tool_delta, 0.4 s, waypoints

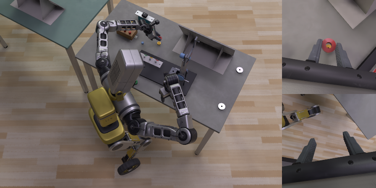R 143 1492 712, 0 100 0, 88 0 47, 66. L 117 1748 1337, 60 79 9, 13 1 -99, 33. Base. Camera 1826, -1 90 44, 100 1 0

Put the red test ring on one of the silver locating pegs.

R500500500500500500500 L466593455466503539467 B500500500
